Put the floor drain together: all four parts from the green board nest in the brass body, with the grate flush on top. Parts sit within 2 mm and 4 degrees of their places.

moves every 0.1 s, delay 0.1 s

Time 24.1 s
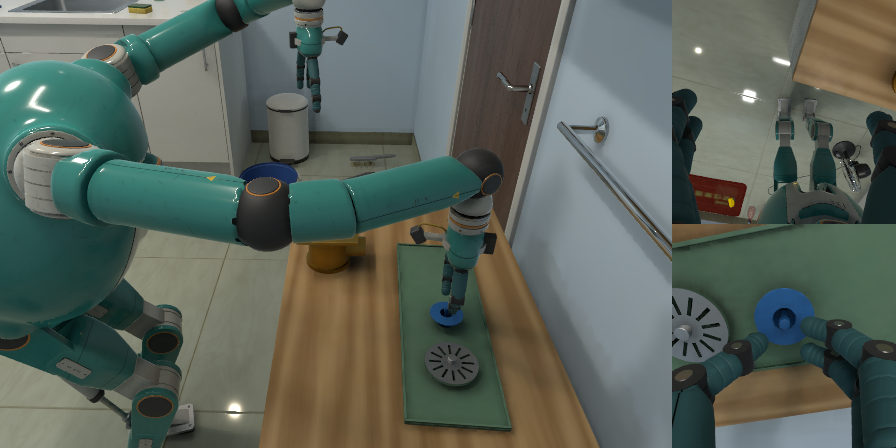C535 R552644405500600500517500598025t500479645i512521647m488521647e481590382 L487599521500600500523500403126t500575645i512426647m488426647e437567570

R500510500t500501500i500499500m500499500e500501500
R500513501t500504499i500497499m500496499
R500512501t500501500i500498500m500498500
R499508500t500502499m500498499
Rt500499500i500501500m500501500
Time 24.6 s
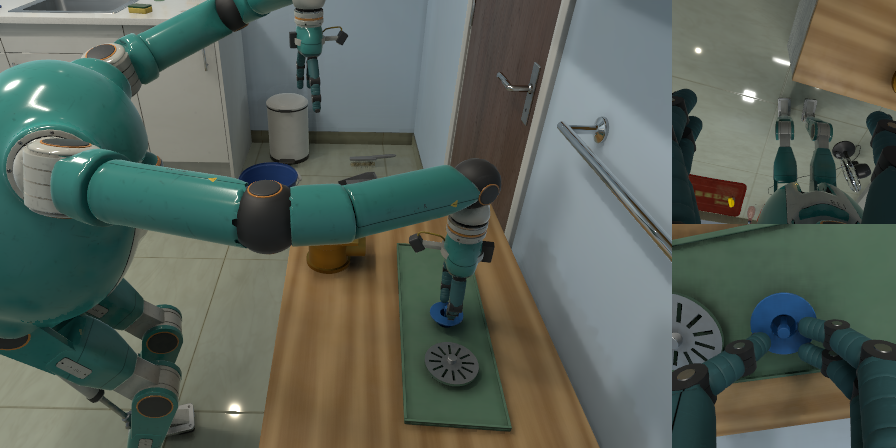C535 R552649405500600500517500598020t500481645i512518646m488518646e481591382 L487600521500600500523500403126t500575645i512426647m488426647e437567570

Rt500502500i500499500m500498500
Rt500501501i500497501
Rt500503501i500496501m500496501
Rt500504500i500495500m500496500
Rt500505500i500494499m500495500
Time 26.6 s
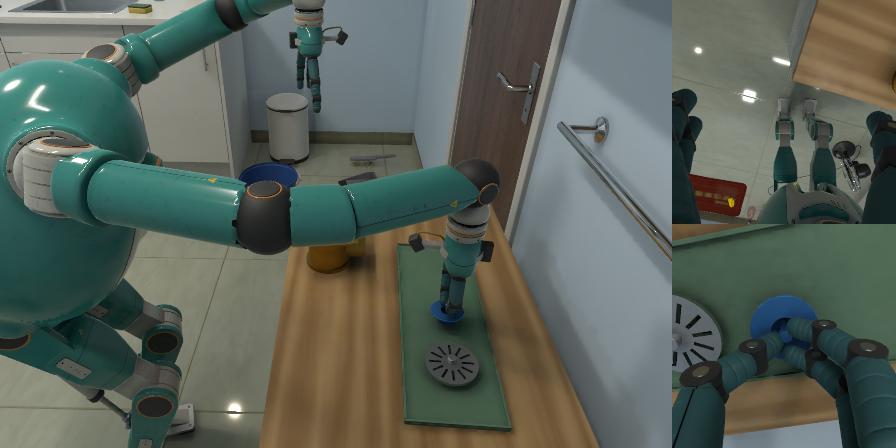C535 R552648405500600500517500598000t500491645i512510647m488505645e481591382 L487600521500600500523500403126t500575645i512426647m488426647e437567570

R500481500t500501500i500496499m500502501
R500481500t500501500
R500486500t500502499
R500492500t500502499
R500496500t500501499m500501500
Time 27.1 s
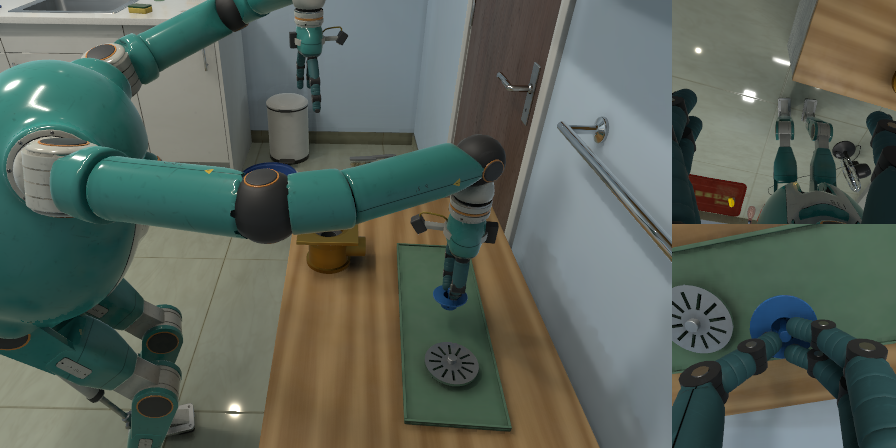C535 R552639405500600500517500598002t500490645i512510647m488507646e481587382 L487599521500600500523500403126t500575645i512426647m488426647e437567570

Ri500497499
Ri500498499
Ri500497499
R499499500t500504499i500495498m500498500
R497495502t500505498m500497499
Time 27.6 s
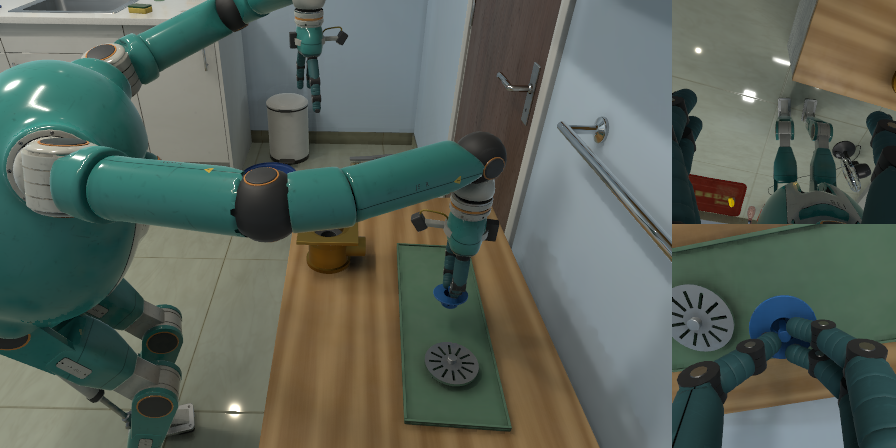C535 R552638405500600500517500598003t500489645i512510647m488508646e481586383 L487600521500600500523500403126t500575645i512426647m488426647e437567570

R494490506
R484485515t500504499
R473483523501500500500t500502499m500501500
R465483529501500501500t500502500e490489481
R462483532501500501500t500501500i500496499m500502501
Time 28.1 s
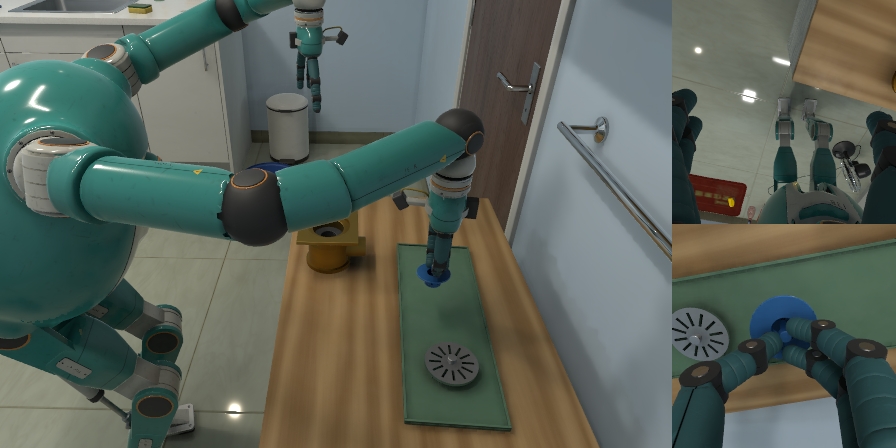C535 R543632412500600501517499598001t500490645i512510647m488506645e478584377 L487600521500600500523500403126t500575645i512426647m488426647e437567570

R461484534502500501500i500497499
R460488535
R460490535t500501500m500501501
R460493535501500501500i500498499
R459496536502500502500m500501500
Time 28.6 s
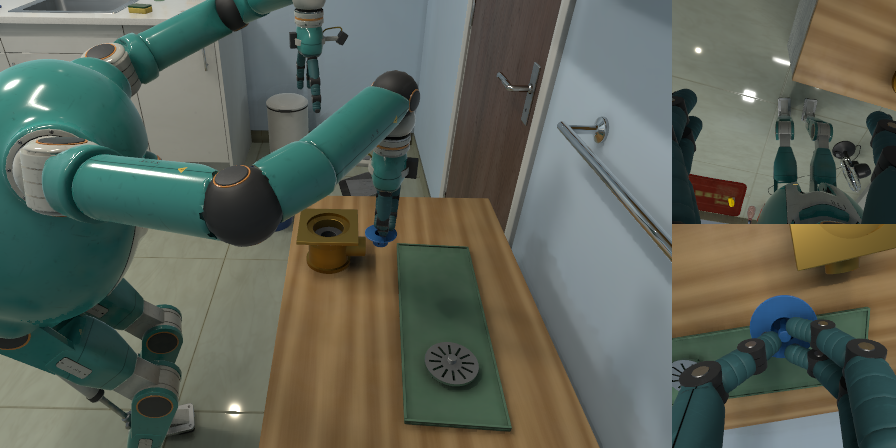C535 R521625431500600502517498598003t500489646i512510647m488508646e475580372 L487600521500600500523500403126t500575645i512426647m488426647e437567570

R460499536t500501499e503496507
R463502534502500501500m500501500
R468504529
R478507519i500499499
R489509509i500498499
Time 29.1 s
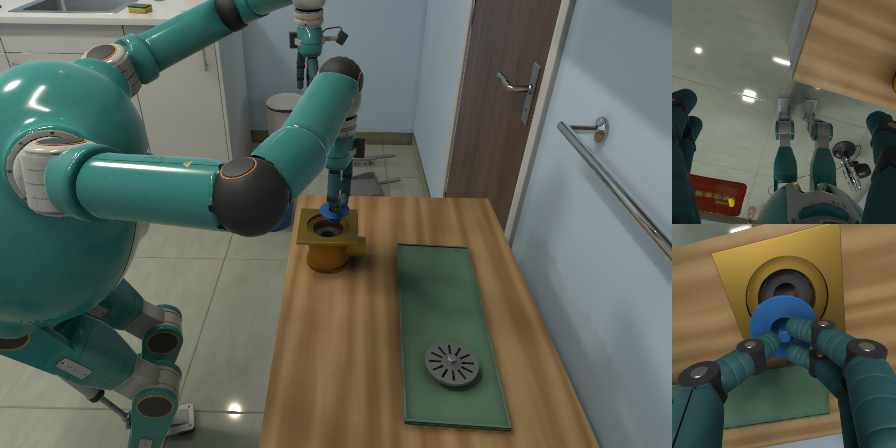C535 R501625448499600505517496598003t500489645i512510647m488509646e477579376 L487599521500600500523500403126t500575645i512426647m488426647e437567570

R496507503t500503499i500497499m500499500
R499502501501500501500t500504499i500496499m500498499
hold
Rt500503499
R500501500t500501499m500501500
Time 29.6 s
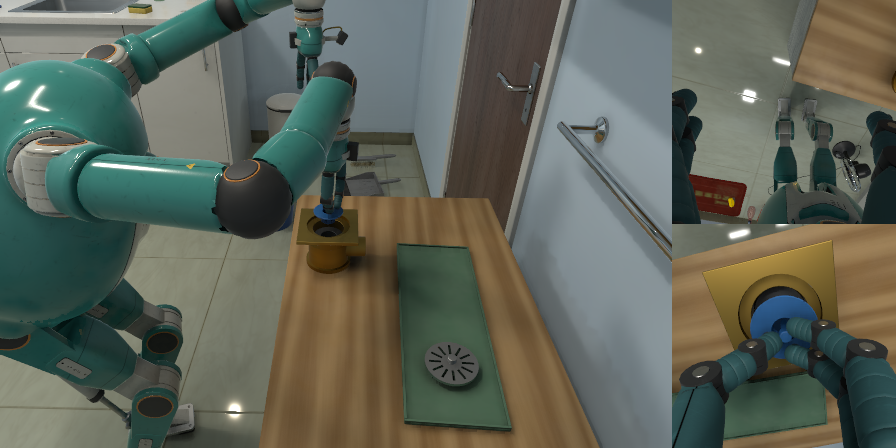C535 R500627449498600506517495598002t500490645i512510647m488507646e478581376 L487599521500600500523500403126t500575645i512426647m488426647e437567570

R501507499i500497499
R501513499499500499500
R500516499t500501500
R500516499t500503499i500496498m500499500
R500514499t500504499i500495498m500498500
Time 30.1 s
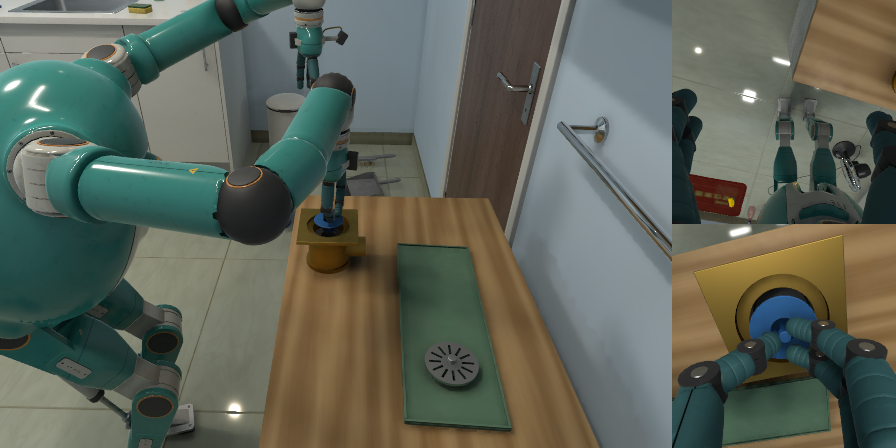C535 R500634449499600505517496598003t500489645i512510647m488508646e478583376 L487600521500600500523500403126t500575645i512426647m488426647e437567570

R500511499
R500506500t500503499i500496499
Rt500502499i500497499m500501500
Rt500501500
Ri500497499
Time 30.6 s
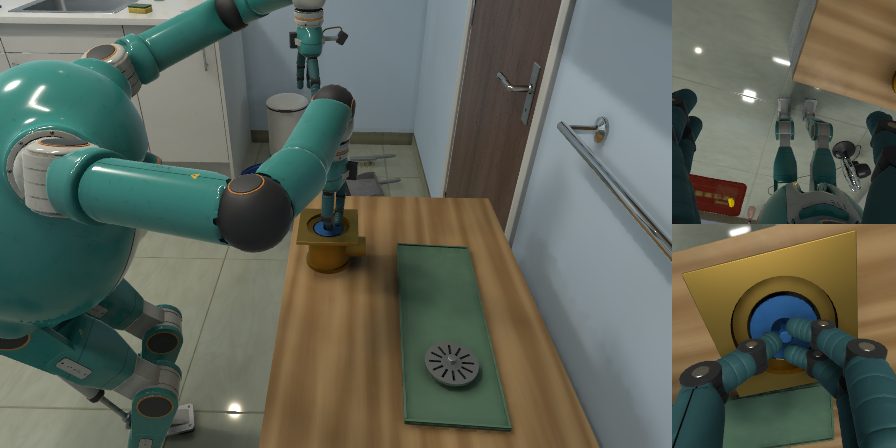C535 R500637449499600505517496598002t500490645i512510647m488507646e478585375 L487600521500600500523500403126t500575645i512426647m488426647e437567570

R500501500t500501500i500498499
R500504500t500501499m500501500
R500507500
R499509500
R499509500t500501500i500499499
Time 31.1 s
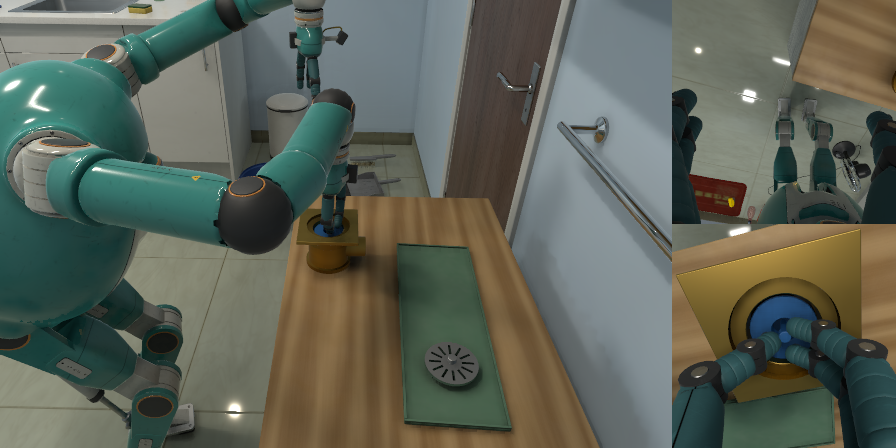C535 R500639449499600505517496598003t500489645i512510647m488508646e478586375 L487600521500600500523500403126t500575645i512426647m488426647e437567570

Rt500501500i500499500
Rt500499500i500501500
R500500500t500498500i500502500m500502500
Rt500497500i500502500
Ri500502500m500502500
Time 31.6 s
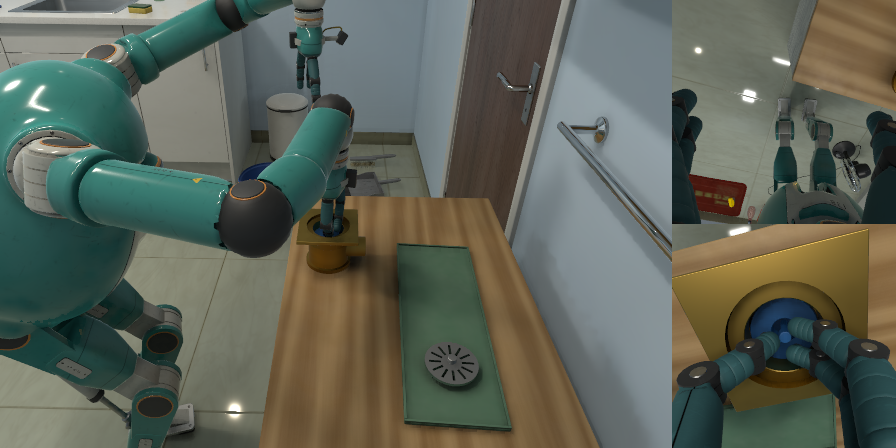C535 R500641449499600505517496598007t500487645i512512647m488510646e478587375 L487600521500600500523500403126t500575645i512426647m488426647e437567570

R500499500m500502500
R500494500
R500487500t500496500i500504500m500505501
R501477500t500488500i500512500m500514501
R501471500t500496500i500504500m500505501
R500475500t500491500i500509500m500510500
